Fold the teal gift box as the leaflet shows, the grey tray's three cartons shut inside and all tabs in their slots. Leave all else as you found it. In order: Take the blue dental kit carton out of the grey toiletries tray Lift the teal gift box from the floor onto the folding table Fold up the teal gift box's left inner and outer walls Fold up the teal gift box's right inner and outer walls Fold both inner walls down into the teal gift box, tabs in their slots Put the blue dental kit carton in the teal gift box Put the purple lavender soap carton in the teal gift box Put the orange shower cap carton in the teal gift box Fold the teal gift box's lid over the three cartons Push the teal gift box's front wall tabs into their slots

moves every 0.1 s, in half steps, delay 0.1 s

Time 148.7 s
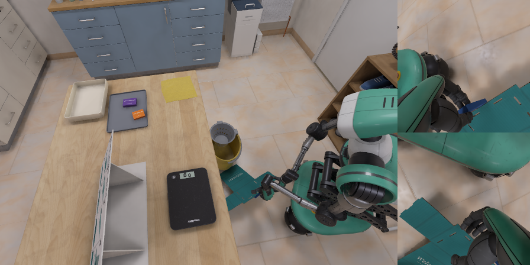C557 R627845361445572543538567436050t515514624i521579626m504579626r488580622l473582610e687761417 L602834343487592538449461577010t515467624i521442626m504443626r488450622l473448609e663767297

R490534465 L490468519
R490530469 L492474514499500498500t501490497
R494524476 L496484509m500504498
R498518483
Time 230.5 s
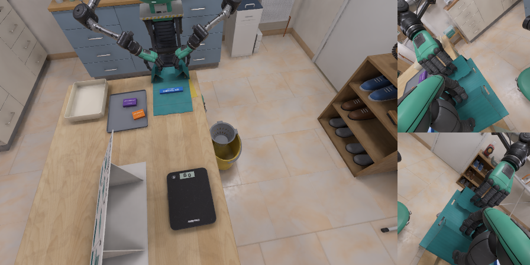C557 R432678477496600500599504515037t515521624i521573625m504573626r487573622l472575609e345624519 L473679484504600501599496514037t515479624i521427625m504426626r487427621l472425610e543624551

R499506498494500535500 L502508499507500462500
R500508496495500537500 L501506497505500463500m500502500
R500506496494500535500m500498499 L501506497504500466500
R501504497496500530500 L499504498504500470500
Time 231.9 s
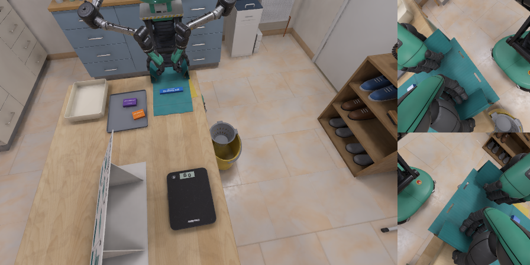C557 R431680476458591494590542513036t515521624i521573625m504572625r487573622l472575609e356621512 L475680484542591506590458513036t515479624i521428625m504428626r487427621l472425610e535621540

Rm501500501 Lt500499500m500499499
hold
hold
Rt500499500
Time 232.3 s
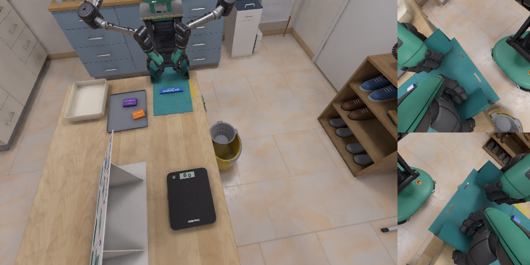C557 R431680476458591494590542513036t515521624i521573625m504573626r487573622l472575609e356621512 L475680484542591506590458513037t515479625i521428625m504427625r487427621l472425610e535621540

Rt500501500i500499500r500499500l500499500 Li500501500m500499500r500501500
Rt500505500i500495500r500495500l500495500 Li500505500r500505500l500504500
hold
Rt500499500i500495500r500495500l500495500 Lt500496499i500501499r500504500l500504500
Rt501507498i500496499m499497499r500496500l500496500 Lt501491498i500502499m500502500
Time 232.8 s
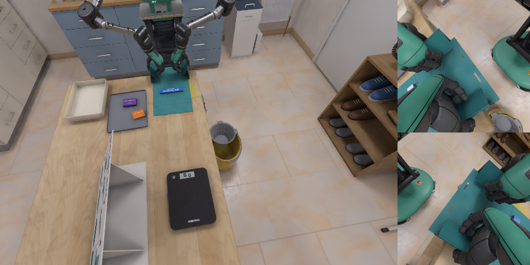C557 R431680476458591494590542513033t515523625i521569626m505573626r488568622l472570609e356621512 L475680484542591506590458513036t515479624i521430626m504426625r488431621l472429610e535621540

R501502502t502520495i500491498m500493498 Lt501490498r500501500l500502500
Rt503532489i499486495m500491497r500499500 L498500501i500504500
R498502501i499485495 L498502501t500493499i500506499m500502500r500501500
R497504499t502521492i499483495m500493498r500498500l500498500 L500504500t500493499i500507499m500502500
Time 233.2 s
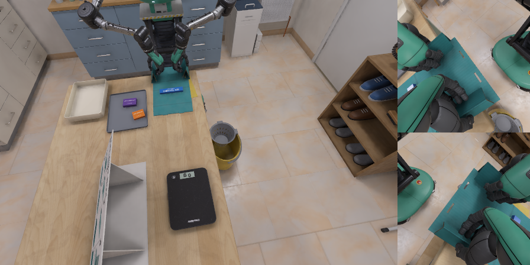C557 R431680476458591494590542513011t516539620i521564624m504565623r488565622l472567609e356621512 L475681484542591506590458513028t515473623i521431625m504428625r488432621l472431610e535622540

R496504500t502516494i500483494m500493498r500497500l500497500 L503504501t500492499i500507499m500503500r500502500l500501500
Rr500496500l500496500 L504502500t500491498i499507498l500502500
R493504499t502519493i500483494m500493498r500496500l501497500 L504502500t501490498i499507498m500503499r500503500l500503500
R492504498i499483494 L504502500t501490497i500507498m500503499
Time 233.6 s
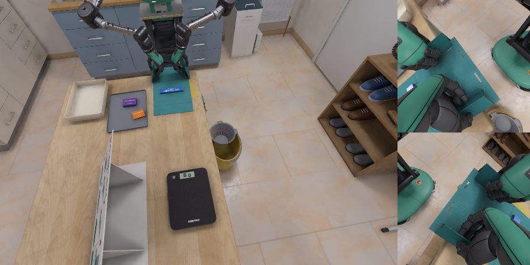C557 R430680476458591494590542513010t516538621i521562624m504563624r487562622l472563609e355621512 L476681484542591506590458513020t515468623i521435624m504431625r488435621l472433610e535622541

R492504498t502520492m500493498r500495498l500498500 L504502500t501490497i500507498m500503499
R490506499 L504502500t501490497i500508498r500501500l501501500
R492506498 Lt501491498i500508498m500502500r500501500
R492506498t502521491i499482494m500492497l500499500 L502502499t501491498i500509498m500502500r500501500l500502500
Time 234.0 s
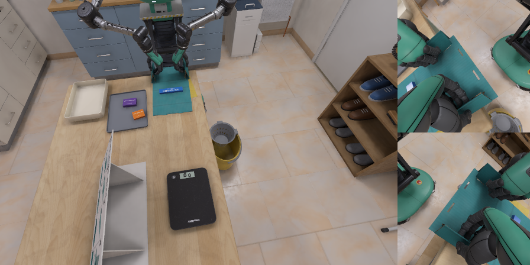C557 R430680476459591494590542513010t516538622i521562624m504563624r487561621l472561609e355621512 L476681484542591506590458513013t515464622i521437624m504435624r488436621l473434610e536622541

R495506498 L500502500t501490498i499510498m500503500r500502500
R497506499 L497504499t501488497i499512497m500503500l500502500
R499508498 L493504499t501486495i499513496m500504499r500503500l500502500
R504508498 L490506499t501483494i500514495m500505499r500503500l500503500
R504508500 L490504499t502482493i500514495r500503500
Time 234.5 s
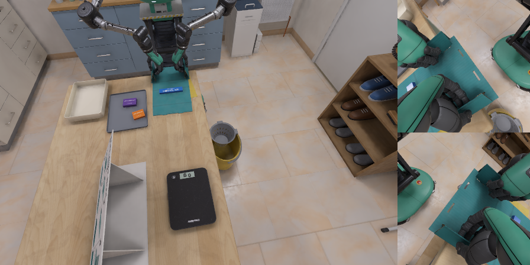C557 R430680476458591494590542513009t515537622i521561625m504562624r487560621l472561609e356622512 L476681484542591506590458513011t515464623i521439625m504437624r487438622l472437610e535622540

R504508500 Lt502479492
Rt502524490i500486494m501496498r501499500 L493504499t502477491
Lt503476490i499512496
Lt503474489i499512495
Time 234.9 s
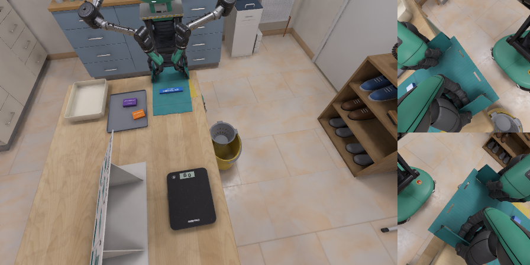C557 R431680476458590494590543513009t516535623i522559624m505560623r488559621l472561609e356622512 L475681484542590506589457513010t515465623i521441624m504440623r487440622l472439610e535622540

Lt503473488
Rt501523491i499488495m500497499 Lt503475489i499512495m500502499
R502506499t500511497i499495498m500499500 Lt501489496i499505498m500501499
R500506500t500499500i500501500m500501500r500501500 L496502500t500501500i500500501m500499500r500499500
Rl500501500 Lt500501500i500499500l500499500
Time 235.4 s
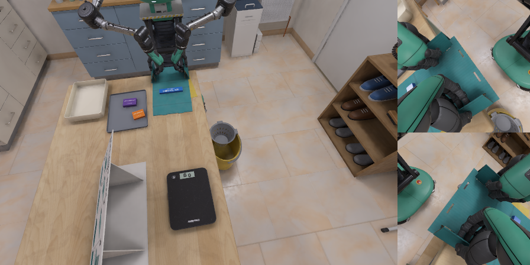C557 R431681476458590494590543513011t516534623i521559624m505560623r488559621l472561609e356622512 L475681484542590506590457513011t515467623i521441624m504440623r487440622l472439610e535622540

Rt500499500i500502500m500502500r500502500l500502500 Lt500501500i501498500m500497501r500498500l500498500
Rt500499499i500503500m500503500r500503500l500503500 Lt500501500i500497500r500497500l500497500
R500500500t500497499i500504500m500504500r500505500l500505500 Lt500502500i500496500m500496500r500496500l500495500
Rt500490501i500510501m500509502r500510501l500510500 L500500500t500510500i500490500m500490500r500491500l500491500
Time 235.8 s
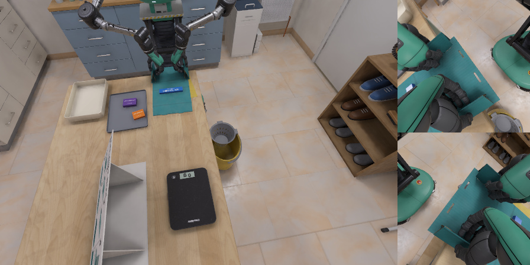C557 R431681476458590494590543513017t515531623i521563624m505563623r488562621l472564609e356622512 L474681484542591506590458513018t515470624i521438625m504437624r487437622l472436610e535622540

Rt500490501r500510501l500510500 Lt500512500i500491501m500492501r500490500l501491500
Ri500507501m500506502l500508500 Lt500508501i500493501l500492500
Rt500497501r499504500 Lt500502500m500498501
Rm500502500
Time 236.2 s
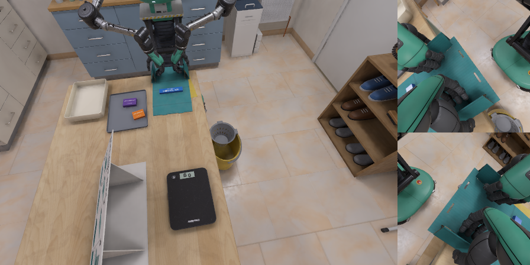C557 R431681476458590494590543513036t515521624i521572625m505571625r488573622l472575609e356622512 L475681484542591506590458513036t515480624i521429625m504428625r487427622l472425610e535622540

Li500499500
hold
R498498501 L502498499
R497492499501500497500 L503492501499500503500e507490501
R496486497502500495500 L504486500498500505500
R495476498502500487500 L504476500498500513500
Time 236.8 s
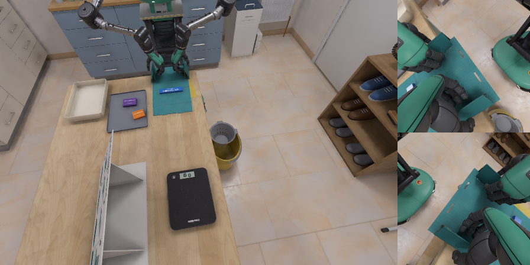C557 R430680476459591494590541513036t515521625i521572625m504572625r487573621l472575609e355621512 L475680484541591506590459513036t515479624i521428625m504428625r487427622l472425610e536621541

R494468501503500480500 L504466503497500520500
R492462502504500475500 L505462502496500525500
R494458501506500469500 L507460501496500530500
R493458499505500468500 L509458500497500531500
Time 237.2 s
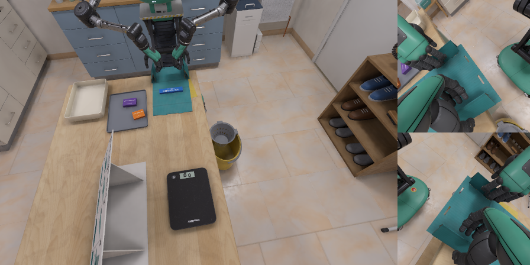C557 R430673476474596496595527514036t515521625i521572625m504572625r487573621l472575609e347621516 L475674484526596503595474514036t515479624i521428625m504428625r487427622l472425610e542620546

R493460499506500469500 L507460501497500531500
R493468499505500472500 L505466502497500527500
R495474498504500477500 L505472502496500523500
R496484500502500487500 L504484500499500514500
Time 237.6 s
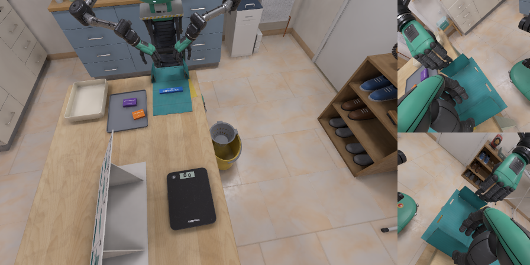C557 R429666476495600500599505515036t515521625i521572625m504572625r487573621l472575609e341621520 L476666484505600500599495514036t515479624i521428625m504428625r487427622l472425610e547620552

R498494501502500495500 L502494499499500507500
R500500500
hold
hold
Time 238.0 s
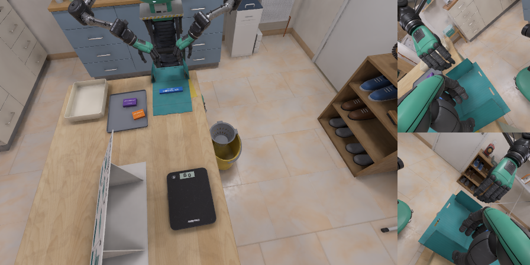C557 R429664476500600500599500515036t515521625i521572625m504572625r487573621l472575609e340621521 L476664484500600500599500514036t515479624i521428625m504428625r487427622l472425610e547620553

B502498507
B505493522
B508488540
L498500496 B510485552
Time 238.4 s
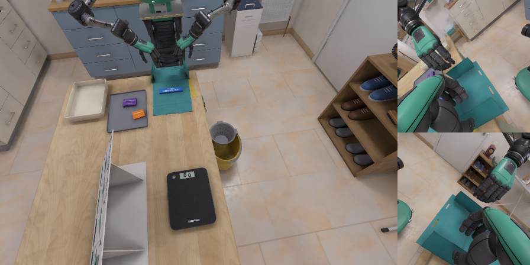C557 R433664475499600500598500519036t515521625i521572625m504572625r487573621l472575609e342621513 L479664484500600500598500519036t515479624i521428625m504428625r487427622l472425610e546620558

B512484556
B511485551
B508489539
B504494521
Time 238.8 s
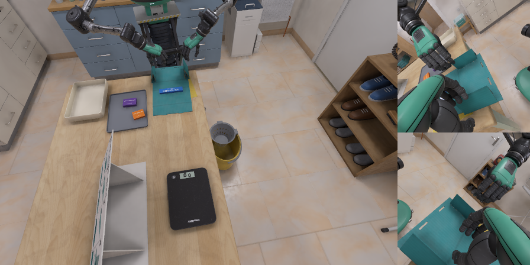C557 R444664469500600501594500535036t515521625i521572625m504572625r487573621l472575609e349621495 L489664486500600500594500534036t515479624i521428625m504428625r487427622l472425610e544620569

hold
hold
hold
hold
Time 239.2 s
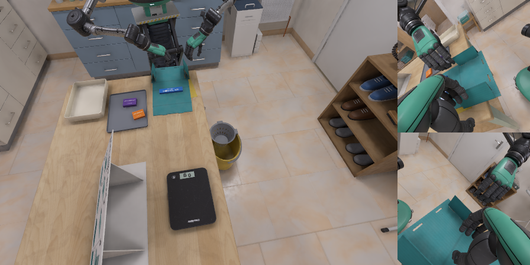C557 R446664469499600500593500536036t515521625i521572625m504572625r487573621l472575609e349621493 L490664487500600500593500535036t515479624i521428625m504428625r487427622l472425610e544620570

hold
hold
hold
hold
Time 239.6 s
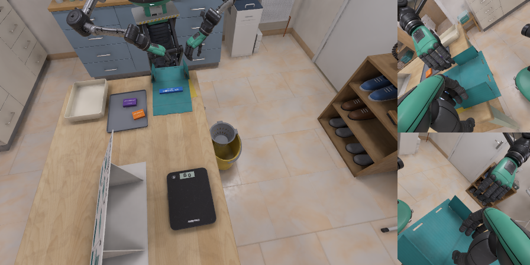C557 R446664469499600500593500536036t515521625i521572625m504572625r487573621l472575609e349621493 L490664487500600500594500535036t515479624i521428625m504428625r487427622l472425610e544620570

R503496496500510500500t500496500i500504500m500504500r500504500l500504500 L508492502
R506494490500520500500t500493500i500508500m500508500r500508500l501507500 L518486504
R507492484500528500500t500493500 L528478505
R509492484500532500500l500504500 L532476505
